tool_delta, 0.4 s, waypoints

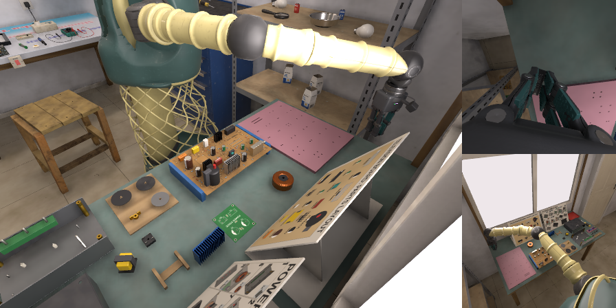R 521 538 721, 0 100 0, -95 0 -32, 14. Base. Camera 629, 0 68 74, 100 0 0

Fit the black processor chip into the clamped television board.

R451652488500500543495 B500500500
